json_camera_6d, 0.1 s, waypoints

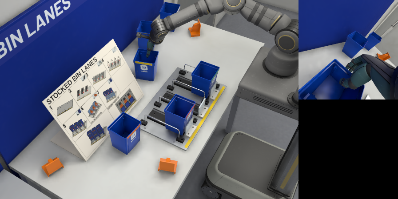R -5 -219 1633, -27 76 59, 13 -58 80, 24, tips 13 21 104, 18 58 106, 3 58 105. Base. Camera 1159, -1 -68 -74
{"arm": {"position": [-0.005, -0.219, 1.633], "rotation": [-0.954, -0.296, -0.053, 0.134, -0.578, 0.805], "gripper": 0.024, "thumb": [0.013, 0.021, 0.104], "index": [0.018, 0.058, 0.106], "middle": [0.003, 0.058, 0.105]}, "base": [0.000, 0.000, 0.000]}

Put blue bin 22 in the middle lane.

{"arm": {"position": [-0.005, -0.219, 1.632], "rotation": [-0.954, -0.297, -0.049, 0.139, -0.580, 0.803], "gripper": 0.019, "thumb": [0.013, 0.026, 0.104], "index": [0.018, 0.052, 0.106], "middle": [0.003, 0.053, 0.105]}, "base": [0.000, -0.001, 0.000]}
